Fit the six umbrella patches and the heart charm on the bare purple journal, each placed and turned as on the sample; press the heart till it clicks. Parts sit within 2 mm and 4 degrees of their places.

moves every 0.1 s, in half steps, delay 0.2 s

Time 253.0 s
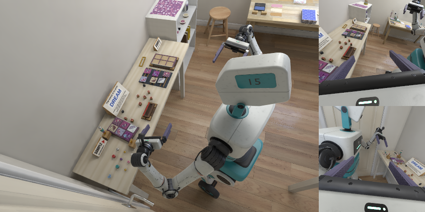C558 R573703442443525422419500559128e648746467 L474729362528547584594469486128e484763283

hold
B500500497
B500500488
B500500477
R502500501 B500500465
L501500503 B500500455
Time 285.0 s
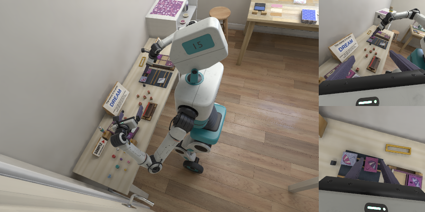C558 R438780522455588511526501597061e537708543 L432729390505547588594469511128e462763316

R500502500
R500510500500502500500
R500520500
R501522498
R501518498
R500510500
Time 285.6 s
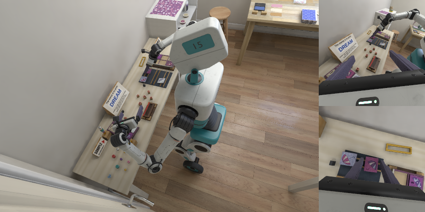C558 R438782522455588512527501596061e537709543 L432729390505547588594469511128e462763316

R500506500
hold
hold
R500500500500500500493
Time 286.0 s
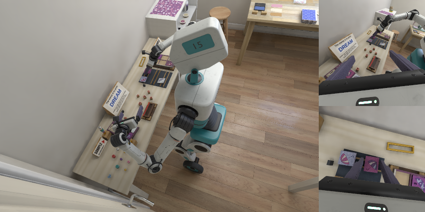C558 R438785522455588512527501596061e536710543 L432729390505547588594469511128e462763316

hold
hold
R500500500500500500504
R500500500500500500493
hold
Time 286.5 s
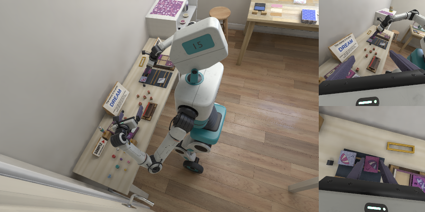C558 R438785522455588512527501596054e536710543 L432729390505547588594469511128e462763316

hold
R500500500500500500504
R500500500500500500504
hold
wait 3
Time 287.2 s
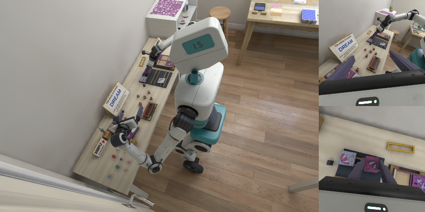C558 R438785522455588512527501596051e536710543 L432729390505547588594469511128e462763316

hold
R502486501
R509470505500502500500e511484501
R533454519498504499500e542480508
R559448534497504498500e574484512
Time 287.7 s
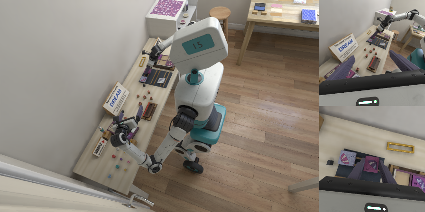C558 R439784522454588512527501596051e537710543 L432729390505547588594469511128e462763316

R583460545495506497500
R598478551493508496500
R601496553493508496500
R593506551496506495500
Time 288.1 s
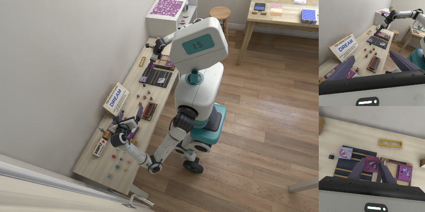C558 R450774529455589512530503595051e551707545 L432729390505547588594469511128e462763317

R571516541498506496500
R546524528
R522524515499502497500
R507516504
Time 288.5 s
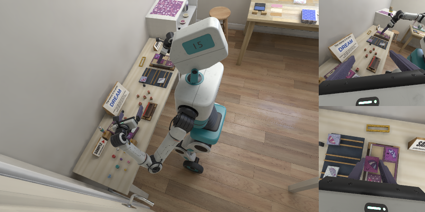C558 R470775539458590510535506593051e572712543 L432729390505547588594469511128e462763317

R500508500
hold
hold
R500508500
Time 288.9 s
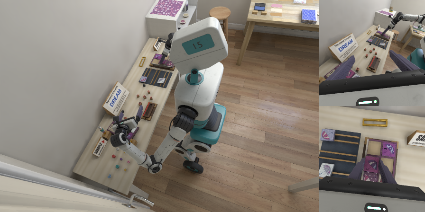C558 R472779541459591510536506593051e574714543 L432729390505547588594469511128e462763316

R498514499
R498514499
R499508502
R497506505
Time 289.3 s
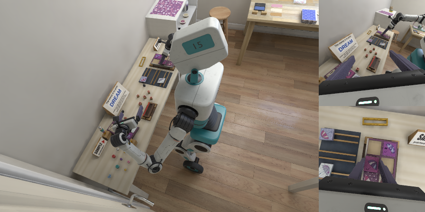C558 R472780541459591510536506593051e574714543 L432729390505547588594469511128e462763316

R496504507
R498506508504500500500
R499506506508500502500
R500504500509500505500
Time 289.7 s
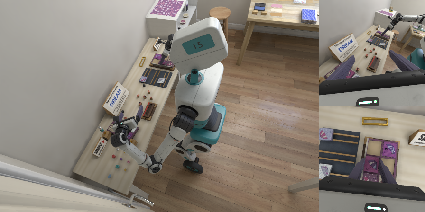C558 R472782542459590510536506593051e574714543 L432729389505547588594469511128e462763316

R500506500509500505515
R500504500505500503508
R500504500
hold
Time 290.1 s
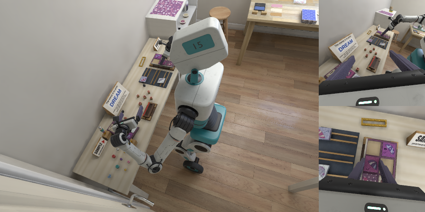C558 R472782542456589516536501593051e574714543 L432729389505547588594469511128e462763316

hold
hold
hold
hold
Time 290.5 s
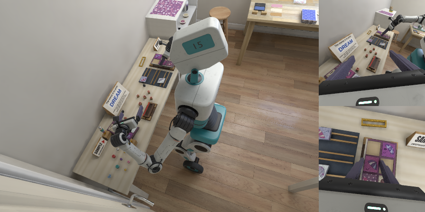C558 R472782542456588517536500593059e575714543 L432729389505547588594469511128e462763317

hold
R498490499
R494474494500504500500
R478464478500522500500
R462464462500542500500
R444474445500560500500e370458511
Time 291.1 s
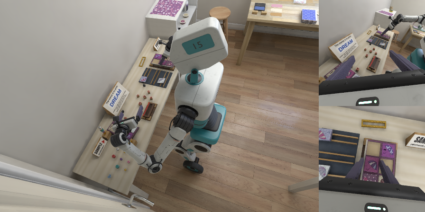C558 R471779541456588518539501592059e571713544 L432729390505547588594469511128e462763316

R435482436500570500500
R432488434502576501500
R431498431500580500500
R428506432500580500500
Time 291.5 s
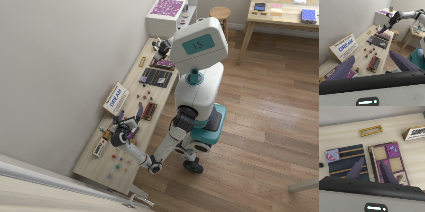C558 R459773529469588535576501565059e538705542 L432729390505547588594469511128e462763316

R428510429502580501500e342500410
R429512430502576501500e364510399
R435514433501570503500e388518397
R447518447501556503500e420520411
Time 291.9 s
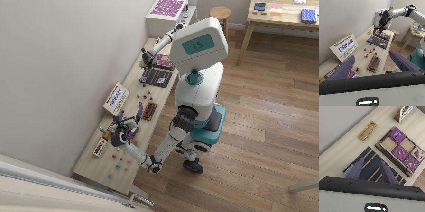C558 R444775514495588547599500510059e503705523 L432729390505547588594469511128e462763316

R462520462501538503500
R478518478501522503500
R492514491499510502500
R498510499
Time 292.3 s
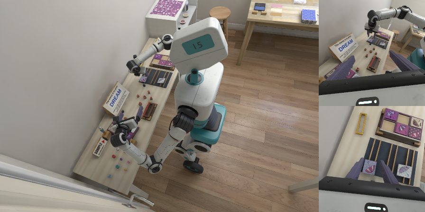C558 R434778503513588546596500472059e489709508 L432729390505547588594469511128e462763316

hold
hold
R501510498
R503520499
